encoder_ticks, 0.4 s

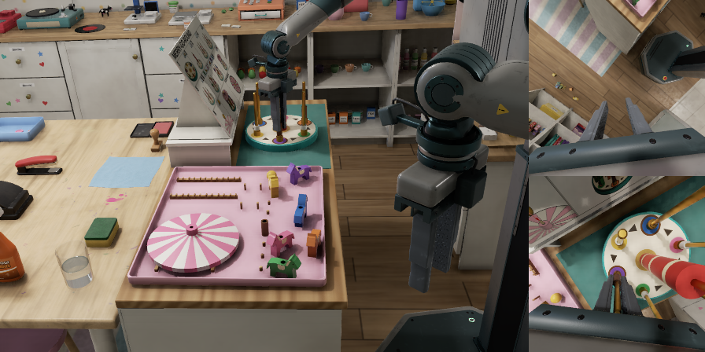R joints 54 75 -83 98 -104 63 71, 469 -547 842, 0 0 -100, -72 -70 0, 17. L joints 36 87 -31 129 91 -96 170, 397 472 1095, 0 0 -100, -78 -63 0, 42. Torso joints 824. Base. Camera 647 1000 1570, -7 -86 -50, -99 11 -5
2661,2906,1098,3164,867,2766,2858,17,2459,3032,1694,3513,3081,961,3977,42,824,0,0,2048

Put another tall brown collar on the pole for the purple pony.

2656,2902,1098,3157,865,2760,2856,0,2460,3030,1694,3512,3080,958,3978,42,823,0,0,2048
